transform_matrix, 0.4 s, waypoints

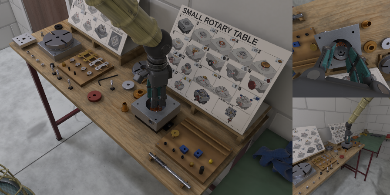R 713 -538 967, 1 0 -100, 57 82 0, 40. Base. Camera 181 -946 1650, 53 45 -71, 65 -76 0
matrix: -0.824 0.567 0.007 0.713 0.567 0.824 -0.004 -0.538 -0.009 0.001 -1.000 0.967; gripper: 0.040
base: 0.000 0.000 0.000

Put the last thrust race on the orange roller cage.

matrix: -0.824 0.567 0.001 0.713 0.567 0.824 0.001 -0.537 -0.001 0.001 -1.000 0.959; gripper: 0.031
